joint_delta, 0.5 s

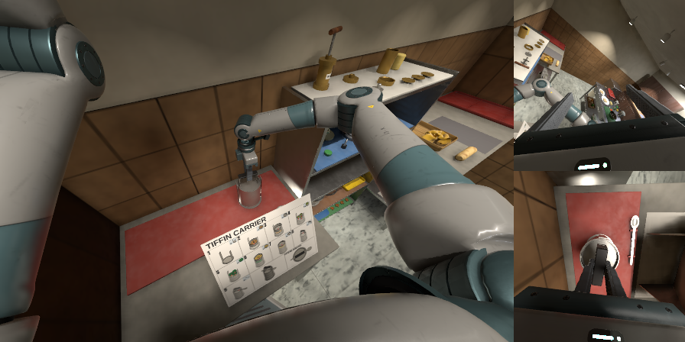R joints 88 25 -108 90 -92 71 -28, 638 -116 205, 0 0 -100, -100 -7 0, 24. L joints 104 -5 -7 96 101 -93 71, 342 -87 990, -23 -94 -24, -63 -5 77, 128. Torso joints 934. Head -15 48. Camera 134 -21 807, 64 -17 -75, -26 -97 0

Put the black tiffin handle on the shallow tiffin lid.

R500503500503499500501494
